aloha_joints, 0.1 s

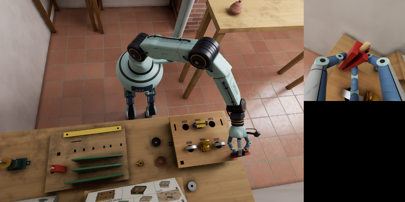R joints -49 50 82 80 -42 37, 587 458 989, 86 4 -51, 4 -100 -1, 31, tips 0 -29 147, 18 11 144, -17 11 144. Torso joints 302. Base. Camera 655 -81 1870, -42 12 -90, 13 99 7
[-0.855, 0.874, 1.434, 1.402, -0.729, 0.643, 0.22, 0.000, -0.029, 0.147, 0.018, 0.011, 0.144, -0.017, 0.011, 0.144, 0.302, 0.000, 0.000, 0.000]

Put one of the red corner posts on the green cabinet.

[-0.853, 0.882, 1.432, 1.393, -0.729, 0.654, 0.11, 0.000, -0.013, 0.141, 0.018, 0.000, 0.142, -0.017, 0.002, 0.142, 0.302, 0.000, 0.000, 0.000]
